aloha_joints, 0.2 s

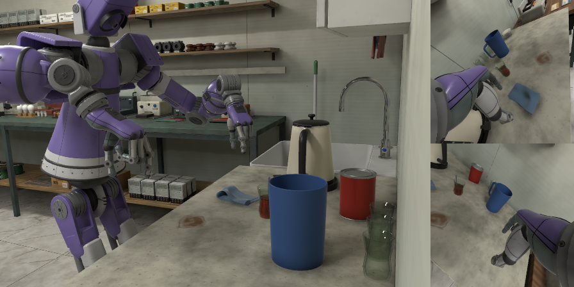R joints 86 95 -80 121 78 -49 19, 390 -371 205, 0 0 -100, 98 20 0, 41, tips 15 8 124, 15 85 125, 7 43 74, -10 40 66. L joints 43 43 -30 118 59 -79 1, 430 139 153, 0 -1 -100, -71 70 0, 41, tips 15 -8 124, 15 -85 126, 7 -43 74, -10 -40 66. Torso joints 527. Camera 888 -1010 415, -42 89 -20, 91 42 -4
[0.743, 0.755, -0.517, 2.060, 1.025, -1.381, 0.017, 0.43, 0.015, -0.008, 0.124, 0.015, -0.085, 0.126, 0.007, -0.043, 0.074, -0.010, -0.040, 0.066, 1.495, 1.657, -1.397, 2.105, 1.353, -0.862, 0.325, 0.43, 0.015, 0.008, 0.124, 0.015, 0.085, 0.125, 0.007, 0.043, 0.074, -0.010, 0.040, 0.066, 0.527]

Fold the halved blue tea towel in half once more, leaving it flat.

done
